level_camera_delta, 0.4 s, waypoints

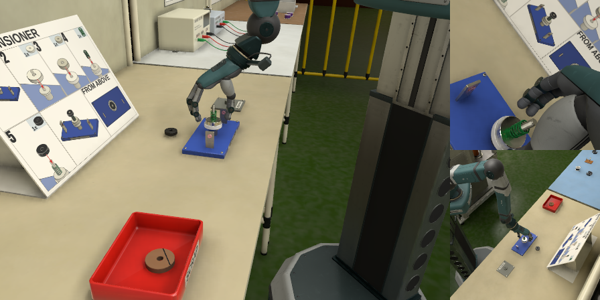R -20 359 886, 0 100 0, -99 0 -10, 56, tips 15 11 124, 24 82 125, 7 82 125. Base. Camera 424, 1 46 89, 100 -3 0

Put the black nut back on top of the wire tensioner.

R485450502500500500501t500500500i500500500m500500500 B501500500
